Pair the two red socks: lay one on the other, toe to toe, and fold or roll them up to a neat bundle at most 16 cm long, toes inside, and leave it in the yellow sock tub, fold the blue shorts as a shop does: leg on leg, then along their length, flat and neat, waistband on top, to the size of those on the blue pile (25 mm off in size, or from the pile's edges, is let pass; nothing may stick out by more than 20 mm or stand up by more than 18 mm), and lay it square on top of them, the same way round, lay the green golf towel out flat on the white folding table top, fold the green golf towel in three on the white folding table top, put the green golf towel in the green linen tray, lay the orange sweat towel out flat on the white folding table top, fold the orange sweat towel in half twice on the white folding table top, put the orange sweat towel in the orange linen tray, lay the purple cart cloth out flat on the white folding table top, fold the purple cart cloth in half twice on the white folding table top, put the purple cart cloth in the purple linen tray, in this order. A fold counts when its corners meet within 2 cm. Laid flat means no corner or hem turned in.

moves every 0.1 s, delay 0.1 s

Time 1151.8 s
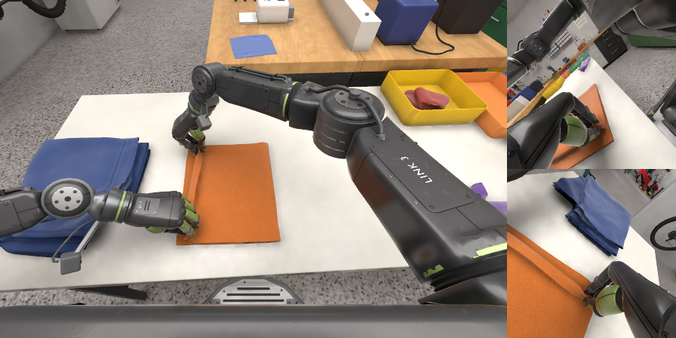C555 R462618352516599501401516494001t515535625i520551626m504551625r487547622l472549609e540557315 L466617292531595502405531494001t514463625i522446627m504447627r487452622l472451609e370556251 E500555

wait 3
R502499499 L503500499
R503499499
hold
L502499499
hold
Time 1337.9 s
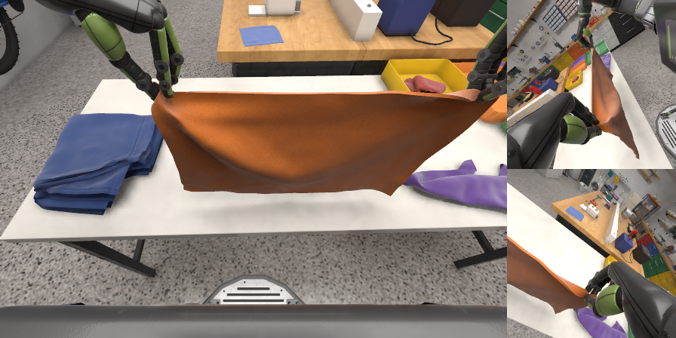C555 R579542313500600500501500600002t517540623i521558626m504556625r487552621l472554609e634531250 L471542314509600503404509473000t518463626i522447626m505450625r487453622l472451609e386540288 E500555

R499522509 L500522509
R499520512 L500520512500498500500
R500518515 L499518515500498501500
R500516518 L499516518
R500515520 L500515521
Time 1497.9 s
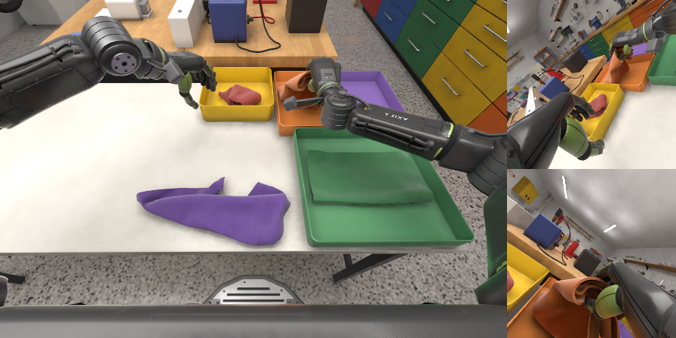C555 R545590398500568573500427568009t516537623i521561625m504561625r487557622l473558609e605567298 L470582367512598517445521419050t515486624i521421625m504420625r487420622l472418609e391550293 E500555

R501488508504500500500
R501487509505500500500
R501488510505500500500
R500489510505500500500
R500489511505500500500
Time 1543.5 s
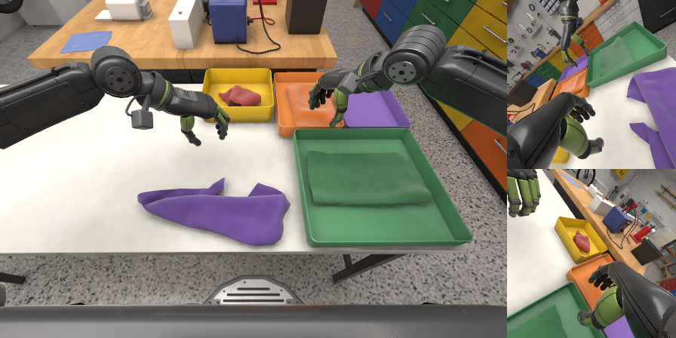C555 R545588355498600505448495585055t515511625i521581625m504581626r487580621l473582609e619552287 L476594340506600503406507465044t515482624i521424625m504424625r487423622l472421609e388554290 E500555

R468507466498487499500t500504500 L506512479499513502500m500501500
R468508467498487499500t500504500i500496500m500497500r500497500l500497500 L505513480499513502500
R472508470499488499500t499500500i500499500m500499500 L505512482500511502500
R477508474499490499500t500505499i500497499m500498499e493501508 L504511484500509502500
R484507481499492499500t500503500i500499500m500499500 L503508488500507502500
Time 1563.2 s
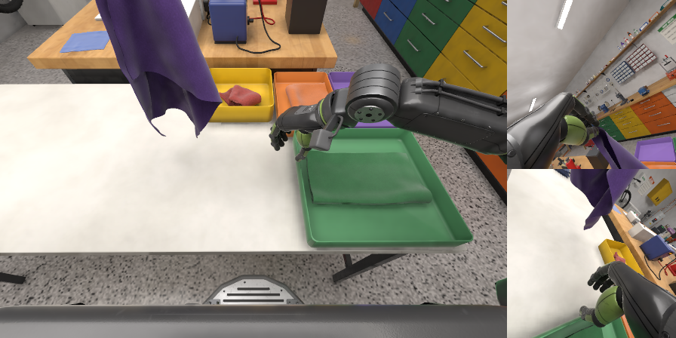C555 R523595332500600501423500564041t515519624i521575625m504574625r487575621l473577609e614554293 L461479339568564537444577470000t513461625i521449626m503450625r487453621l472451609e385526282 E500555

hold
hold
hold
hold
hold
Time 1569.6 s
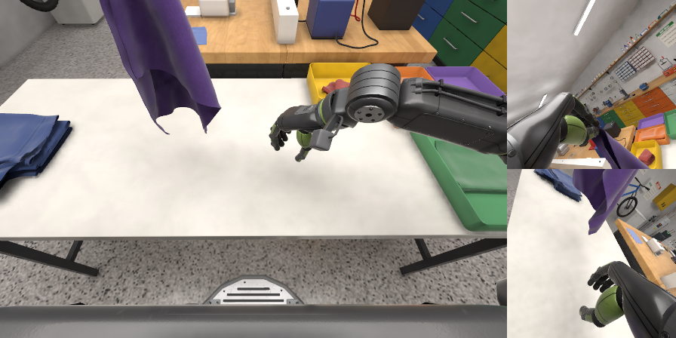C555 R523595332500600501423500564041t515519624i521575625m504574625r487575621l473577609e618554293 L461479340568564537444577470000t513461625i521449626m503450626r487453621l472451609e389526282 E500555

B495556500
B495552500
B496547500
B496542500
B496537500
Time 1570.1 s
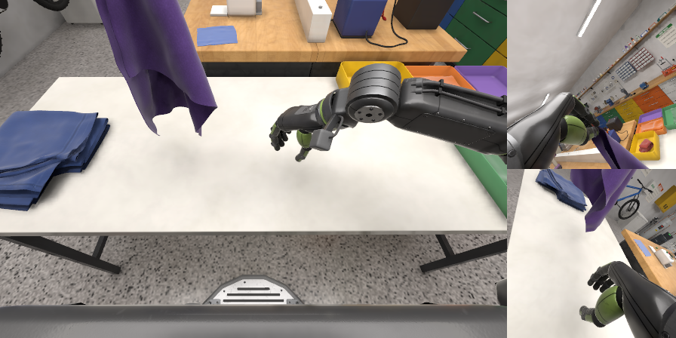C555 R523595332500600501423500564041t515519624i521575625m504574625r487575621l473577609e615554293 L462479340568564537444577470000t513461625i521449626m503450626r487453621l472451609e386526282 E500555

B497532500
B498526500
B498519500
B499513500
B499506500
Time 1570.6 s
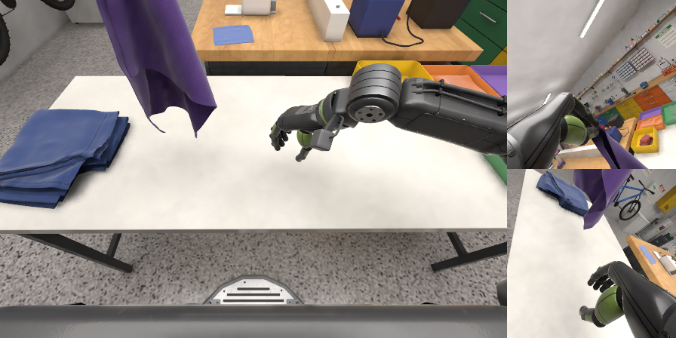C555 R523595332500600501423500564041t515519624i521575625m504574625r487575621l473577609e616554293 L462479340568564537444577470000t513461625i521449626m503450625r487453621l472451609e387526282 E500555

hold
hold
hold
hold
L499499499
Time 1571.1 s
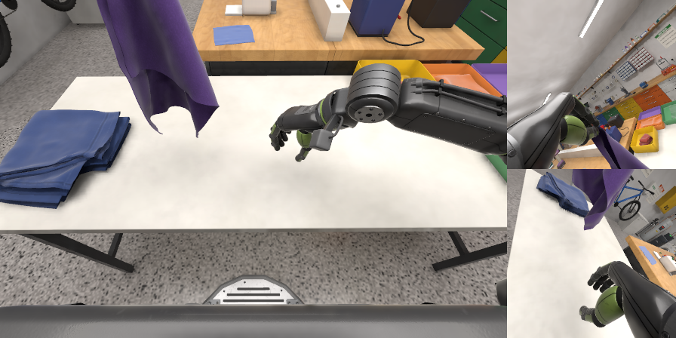C555 R523595332500600501423500564041t515519624i521575625m504574625r487575621l473577609e614554293 L461479339568564537444577470000t513461625i521449626m503450625r487453621l472451609e385526282 E500555

R500499499
hold
hold
hold
hold
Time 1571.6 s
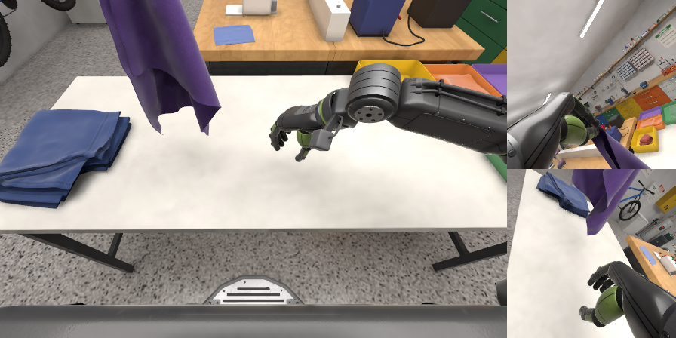C555 R523595332500600501423500564041t515519624i521575625m504574625r487575621l473577609e614554293 L462479339568564537444577470000t513461625i521449626m503450625r487453621l472451609e385526282 E500555

hold
hold
hold
hold
hold
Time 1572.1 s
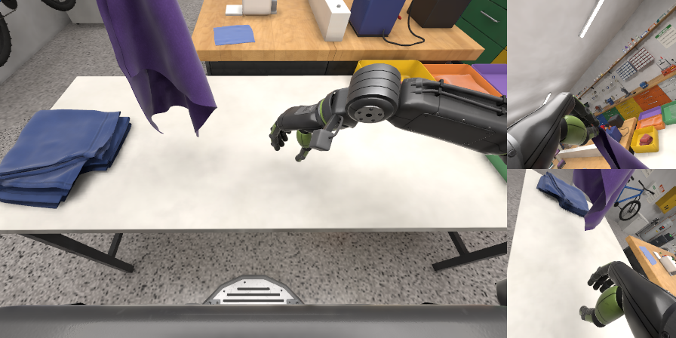C555 R523595332500600501423500564041t515519624i521575625m504574625r487575621l473577609e614554293 L462479339568564537444577470000t513461625i521449626m503450625r487453621l472451609e385526282 E500555

hold
hold
hold
hold
hold
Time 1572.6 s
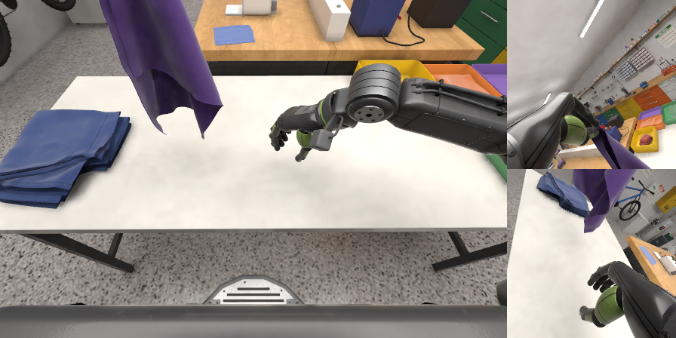C555 R523595332500600501423500564041t515519624i521575625m504574625r487575621l473577609e614554293 L462479339568564537444577470000t513461625i521449626m503450625r487453621l472451609e385526282 E500555

hold
hold
hold
hold
hold
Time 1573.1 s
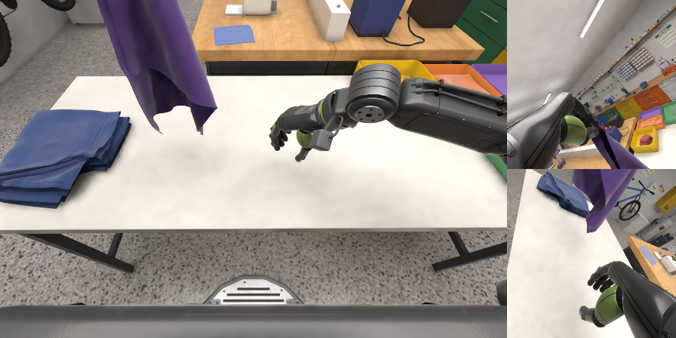C555 R523595332500600501423500564041t515519624i521575625m504574625r487575621l473577609e614554293 L462479339568564537444577470000t513461625i521449626m503450625r487453621l472451609e385526282 E500555

hold
hold
hold
hold
hold
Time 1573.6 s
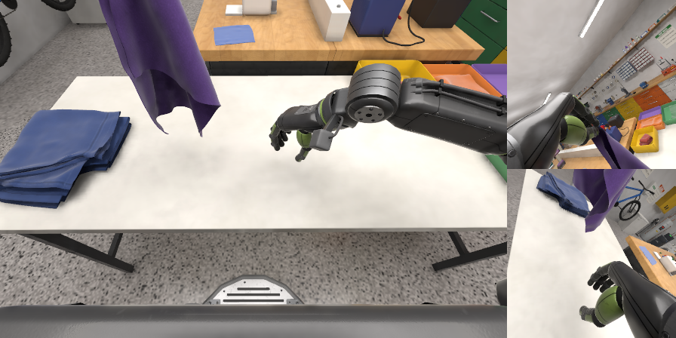C555 R523595332500600501423500564041t515519624i521575625m504574625r487575621l473577609e614554293 L462479339568564537444577470000t513461625i521449626m503450625r487453621l472451609e385526282 E500555

hold
hold
hold
hold
hold
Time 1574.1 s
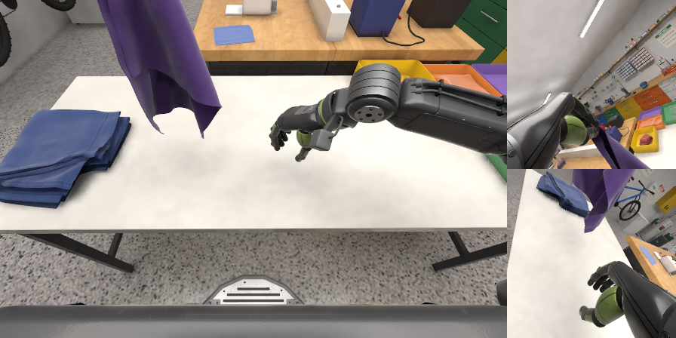C555 R523595332500600501423500564041t515519624i521575625m504574625r487575621l473577609e614554293 L462479339568564537444577470000t513461625i521449626m503450625r487453621l472451609e385526282 E500555

hold
hold
hold
hold
hold
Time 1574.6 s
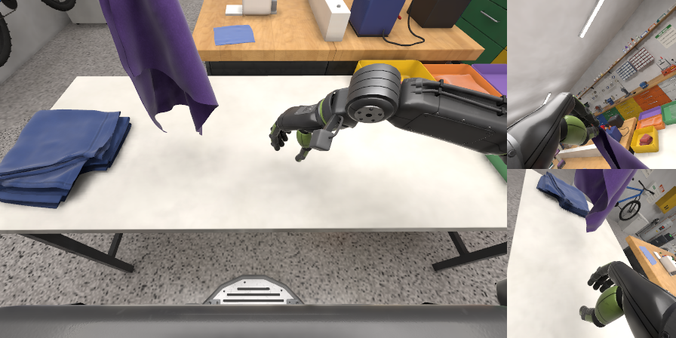C555 R523595332500600501423500564041t515519624i521575625m504574625r487575621l473577609e614554293 L462479339568564537444577470000t513461625i521449626m503450625r487453621l472451609e385526282 E500555

hold
hold
hold
hold
hold
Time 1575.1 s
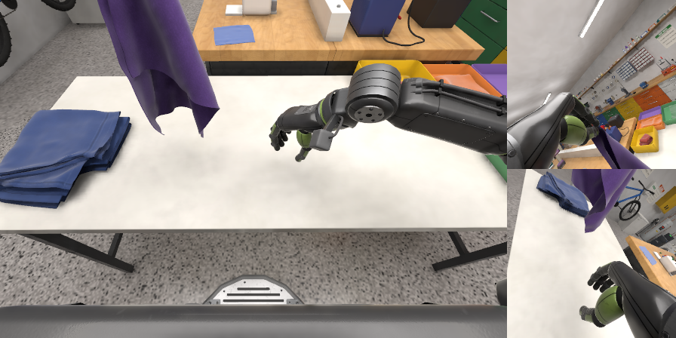C555 R523595332500600501423500564041t515519624i521575625m504574625r487575621l473577609e614554293 L462479339568564537444577470000t513461625i521449626m503450625r487453621l472451609e385526282 E500555

hold
hold
hold
hold
hold
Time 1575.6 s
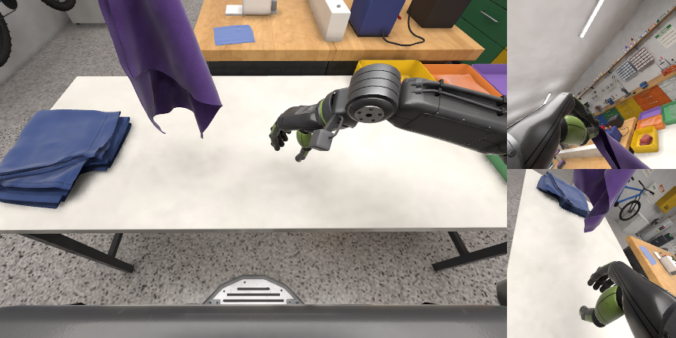C555 R523595332500600501423500564041t515519624i521575625m504574625r487575621l473577609e614554293 L462479339568564537444577470000t513461625i521449626m503450625r487453621l472451609e385526282 E500555

hold
hold
hold
hold
hold
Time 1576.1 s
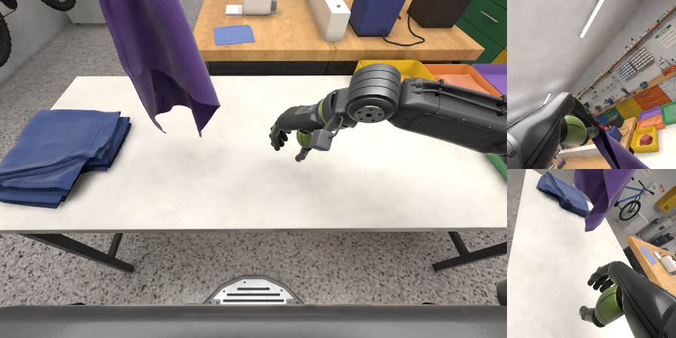C555 R523595332500600501423500564041t515519624i521575625m504574625r487575621l473577609e614554293 L462479339568564537444577470000t513461625i521449626m503450625r487453621l472451609e385526282 E500555

hold
hold
hold
hold
hold
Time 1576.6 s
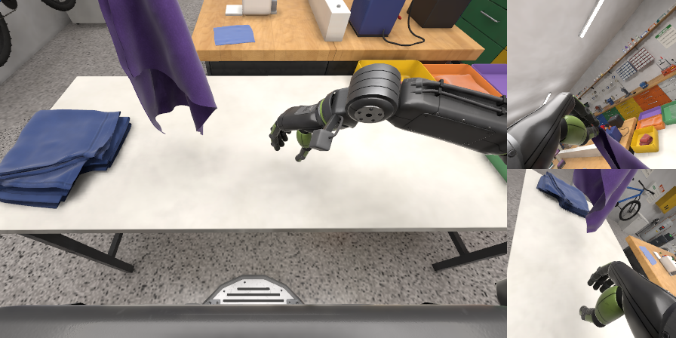C555 R523595332500600501423500564041t515519624i521575625m504574625r487575621l473577609e614554293 L462479339568564537444577470000t513461625i521449626m503450625r487453621l472451609e385526282 E500555

hold
hold
hold
R501497500498502502500m500501500 L501499500500498500500
R501496502496504503500t500499500r500501500l500501500 L501499501500496500500
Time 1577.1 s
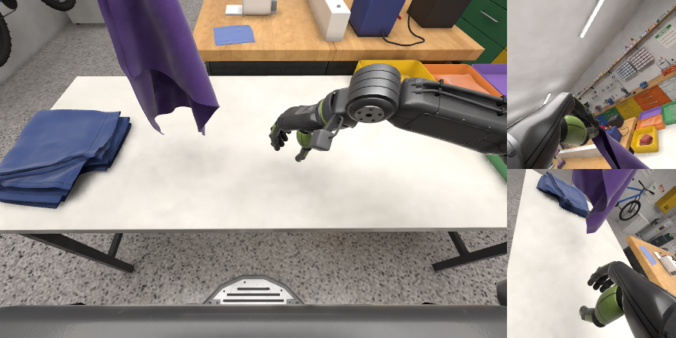C555 R523595332500600500423500564041t515519624i521575625m504574625r487575621l473577609e614554293 L462479340568564537444577470000t513461625i521449626m503450625r487453621l472451609e385526282 E500555

R501494504495506505500 L502500502500494500500
R501493505494507507500i500501500m500502500 L503500504500493500500
R502492505493508508500t500499500m500501500 L503500504501492500500
R501492506492509508500t500498500i500502500m500502500r500501500l500501500 L503500505501491499500
R500492506492509509500m500501500 L503500504500490499500
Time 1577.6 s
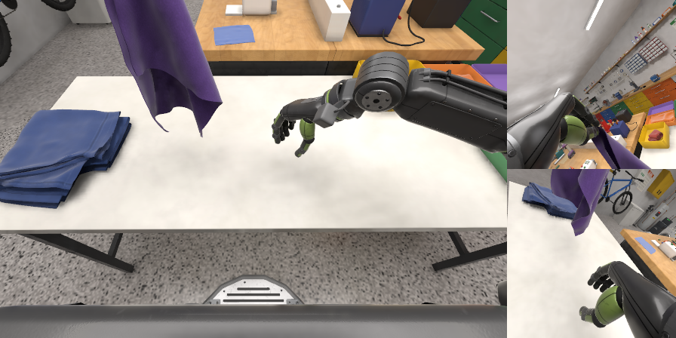C555 R523592334487599489432499574043t515518624i521576625m504576625r487576621l473578609e615555292 L462480343562563546448577463000t513461625i521449626m503450626r487453621l472451609e384525280 E500555

R500492506492509509500i500502500r500502500l500502500 L503500504500490500500
R501492506493509509500m500501500 L503500505501491500500
R501492506494509510500t500499500 L504500505501491499500
R501492505493509510500m500501500 L503500505500490499500
R500492504494509510500t500498500i500501500m500501500r500501500l500501500 L503500504501490500500
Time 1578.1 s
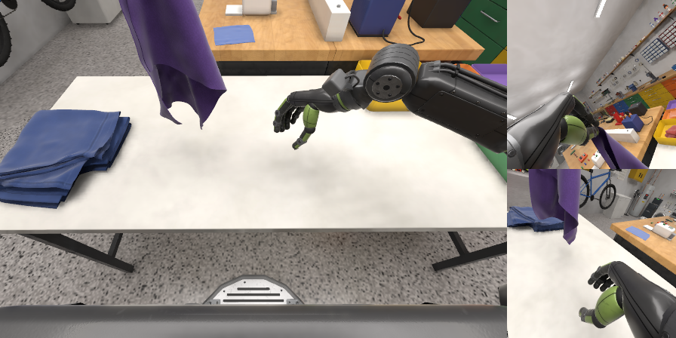C555 R522588338468592479446500584046t515516624i521578625m504578625r487578621l472580609e617556290 L463480346554562557457578455000t513461625i521449626m503450626r487453621l472451609e384523278 E500555

R499492504495509511500t500499500 L503500505501491500500
R499493505495509511500t500499500i500501500m500501500r500502500l500501500 L503500505500491499500
R500493505495509511500t500499500i500501500m500501500l500501500 L503501504500491500500e502492497
R500493505495509511500i500501500m500501500l500501500 L503501504501491500500
R499493504495509511500 L504500504501491500500
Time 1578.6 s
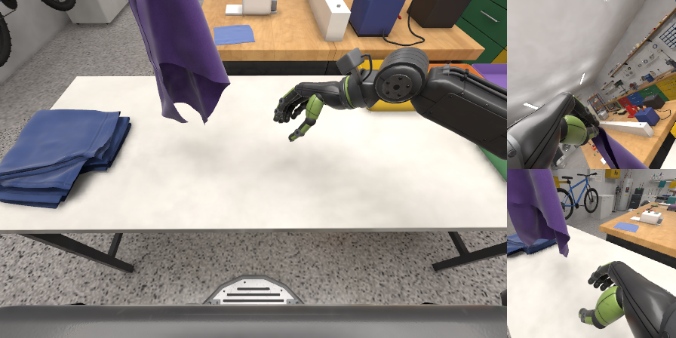C555 R521583341444580478463500593049t515515624i521579625m504579625r487580621l472581609e619559286 L464481350542562566467579448000t513461625i521449626m503450626r487453621l472451609e385519276 E500555

R499493504496509511500t500499500i500501500m500501500l500501500 L504501504501491500500
R498493504497509511500 L503501504501490500500
R497494503497509512500t500499500i500501500m500501500r500501500l500501500e504502494 L502501504501490500500
R496494503498509512500 L503501504501491500500
R496494503498509512500t500499500i500501500m500501500l500501500 L503502504500491499500
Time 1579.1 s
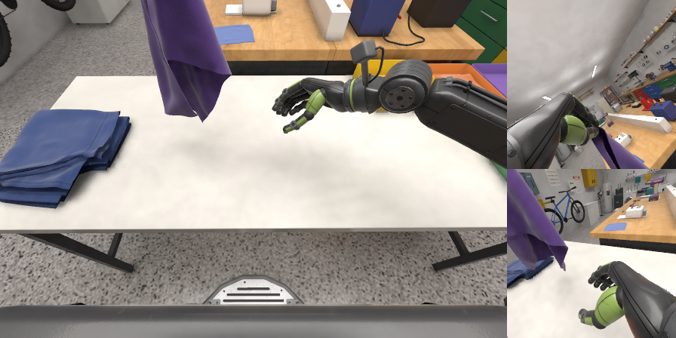C555 R519579344427566483478500598051t515514624i521580625m504580625r487580621l472582609e621560284 L465481353531561573476580444000t513461625i521449626m503450626r487453621l472451609e387516278 E500555

R495494503498509512500 L503501505500491499500
R494494503498509512500i500501500 L503501505501491500500
R493494503499509512500 L503501504501491500500
R492494503500509512500t500499500m500501500r500501500l500501500 L503501504501491500500
R492494503500509512500 L502502504501491500500
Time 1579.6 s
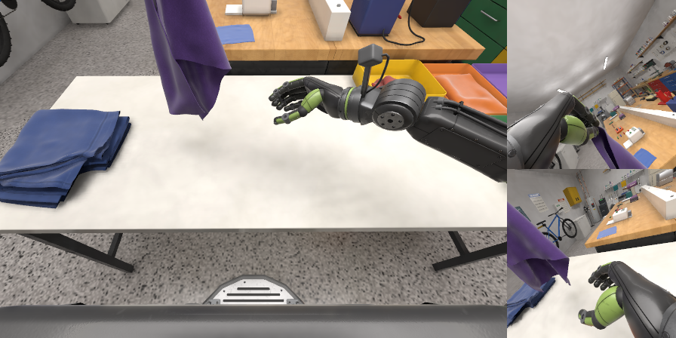C555 R515576347412547496495500600053t515513624i521581625m504581625r487581621l472583609e621565282 L466483357519560578487580442000t513461625i521449626m503450626r487453621l472451609e391512281 E500555

R492495503500509512500i500501500 L502502504501491500500
R491495502500509512500 L503501504501491500500e510490505
R491495502501508512500 L503501504502491500500
R492495502501508510500 L502501503502492500500
R493496502501507509500 L501501502501494500500
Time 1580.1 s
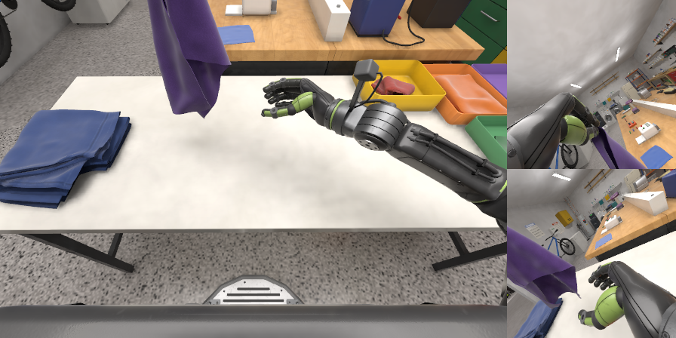C555 R510572349404525512512500599054t514513624i521582625m504582625r487582621l472584609e615581280 L467485360505558582497582443000t513461625i521449626m503450626r487453621l472451609e397508284 E500555

R494496502501505507500 L501499501500495500500
R496497501501503504500 L501499501500497500500
R498498499501502502500
hold
R500499499
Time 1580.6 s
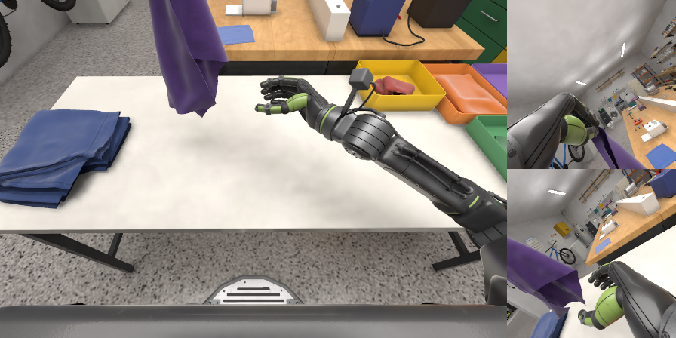C555 R508571350403517518518500598054t514513624i521582625m504582625r487582621l472584609e611588280 L468485361501557582500582443000t513461625i521449626m503450626r487453621l472451609e399507286 E500555

hold
hold
hold
L499499498
hold
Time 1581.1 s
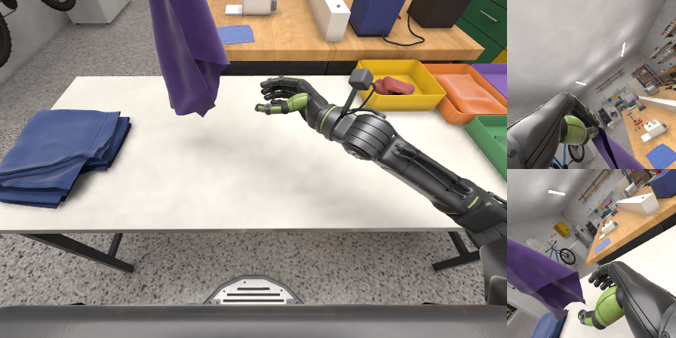C555 R508571350403517518518500598054t514513624i521582625m504582625r487582621l472584609e611588280 L468485361501557582500582443000t513461625i521449626m503450626r487453621l472451609e399507286 E500555

hold
hold
hold
hold
hold
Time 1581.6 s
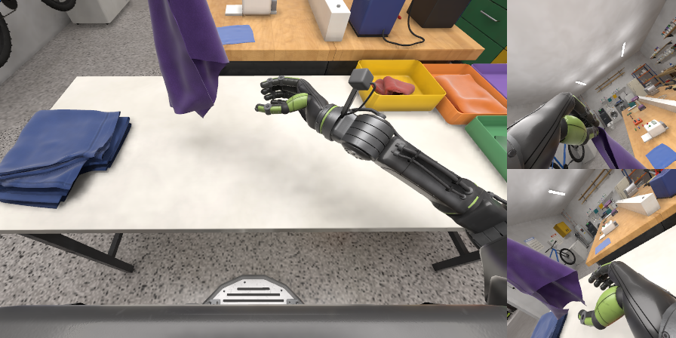C555 R508571350403518518518500598054t514513624i521582625m504582625r487582621l472584609e611588280 L467485361501557582500582443000t513461625i521449626m503450626r487453621l472451609e399507286 E500555

hold
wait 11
R495498499500499500500
R490498499500497499500
R484497499500496499500
R480497499499495499500i500499500m500499500l500499500
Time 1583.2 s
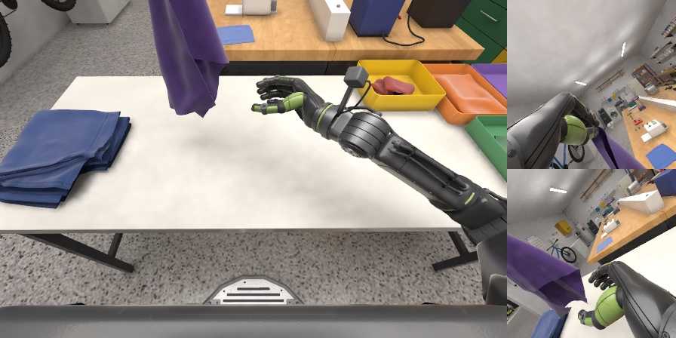C555 R505571350403518515515500599054t514513624i521582625m504582625r487582621l472584609e610588281 L467485361501557582500582443000t513461625i521449626m503450626r487453621l472451609e399507286 E500555

R478498500499495499500
R476498500500495499500t501502500r500499500
R475498499500495499500t501501500i500499500e485497517
R475498499500496499500r500498500l500499500e484497516
R476499499500497499500t500505500i500497500m500498500
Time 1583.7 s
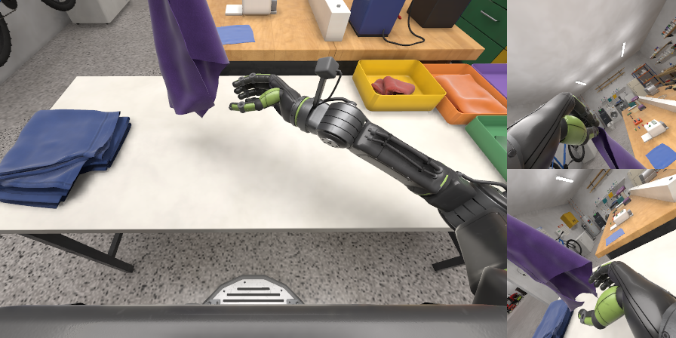C555 R492570350402520506506500600052t515513624i521581625m504581625r487581621l472583609e603587290 L467485361501557582500582443000t513461625i521449626m503450626r487453621l472451609e399507285 E500555

R476501499500498499500t500502500m500497500r500498500l500497500
R476502499500498499500t500504500m500499500
R476503499500498499500t500501500i500498500m500498500r500498500
R479503499500498499500t500504500i500498500l500499500
R483502499t500499500i499500500m500499500r500498500l500499500
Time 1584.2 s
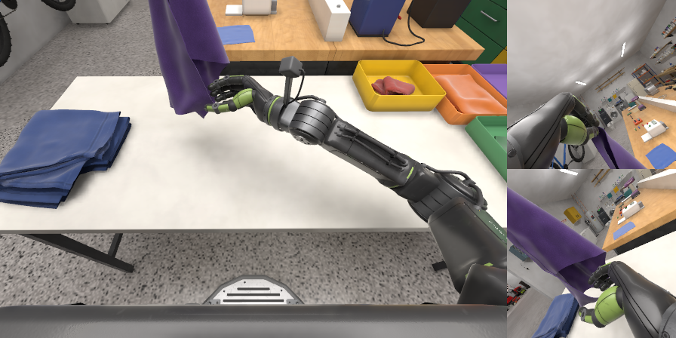C555 R479572350402522501501501600046t515517624i521577625m504578625r487578621l472580609e592589296 L467485361501557582500582443000t513461625i521449626m503450626r487453621l472451609e399507285 E500555

R488501499t500504500i500498500m500499500
R492501499t500499500i500499500m500499500
hold
hold
hold
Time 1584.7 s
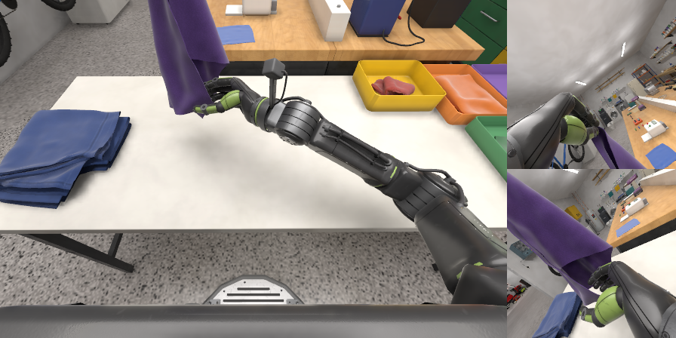C555 R474573350403522501501501600043t515518624i521576625m504577625r487577621l472579609e586591298 L467485361501557582500582443000t513461625i521449626m503450626r487453621l472451609e399507285 E500555

hold
hold
R501499498
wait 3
Rt500505500i500496500m500495500r500496500l501495500
hold
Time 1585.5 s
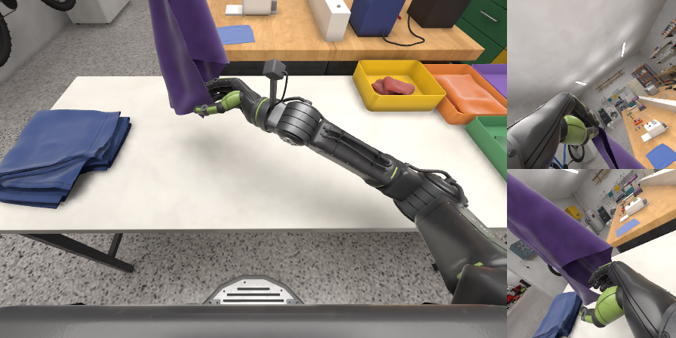C555 R474573350402522501501501600044t515518624i521576625m504577625r487577621l472579609e586591298 L467485361501557582500582443000t513461625i521449626m503450626r487453621l472451609e399507285 E500555

Ri500496500m500495500r500495500l500495500
Rt500504499m500499500
Rt500503500i500497500m500497500r500497500l500497500
Rt500504500i500496500m500495500r500496500l500495500
Ri500496500r500496500l500495500
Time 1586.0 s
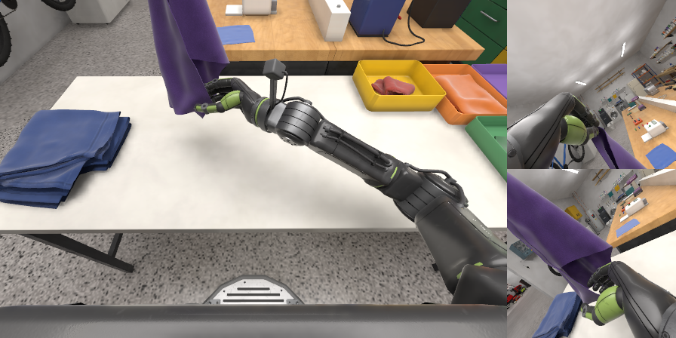C555 R474573350402522501501501600031t515524624i521570625m504570625r487571621l472573609e586591298 L467485361501557582500582443000t513461625i521449626m503450626r487453621l472451609e399507285 E500555

Rt500501500i500498500m500499500r500496500l500496500
Rt500504499i500498500m500499500
Rt500502500i500498500m500498500
Rt500504500m500498500
Rt500508498i500496499m500497499
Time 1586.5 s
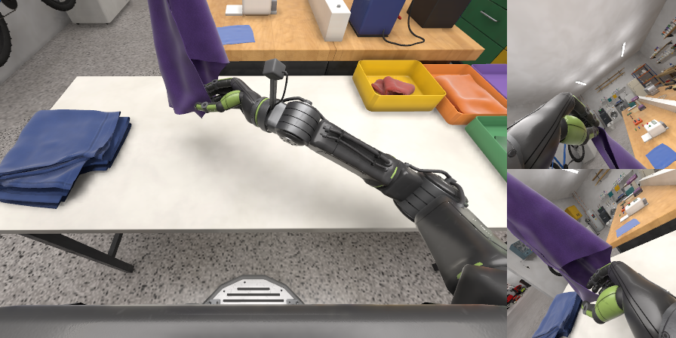C555 R474573350402522501501501600023t516528624i521566625m504566625r487566621l472568609e586591298 L467485361501557582500582443000t513461625i521449626m503450626r487453621l472451609e399507285 E500555

Rt500501500i500499500m500499500r500494500l500494500
Rt500504499i500497500m500498500
Rt499500502i500497501m500496501r500496500
Rt499501501r500498500
Rt500498501i500499500m500499500
